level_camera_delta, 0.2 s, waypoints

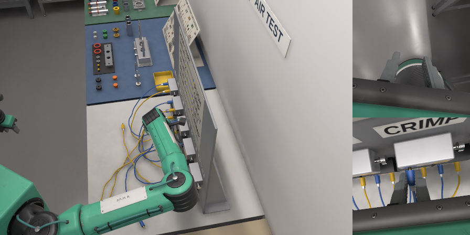R 11 1163 856, 45 89 9, 19 1 -98, 14. L -743 1193 955, 4 96 26, 99 -1 -15, 40. Base. Camera 1355, 0 76 65, 100 0 0

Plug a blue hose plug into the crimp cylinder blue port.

R509499501500500499486 L500500500 B500500500
